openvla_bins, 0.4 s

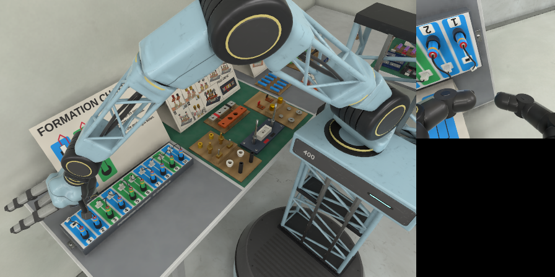R -406 192 887, -48 56 67, -75 14 -65, 23, tips 0 -24 157, 30 125 157, 0 22 161, -30 125 157. Base. Camera 915, 1 -71 -70

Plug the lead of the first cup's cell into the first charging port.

122 133 140 154 109 78 39 128 128 128 128 128 128 128 128 128 128 128 128 128 128 128
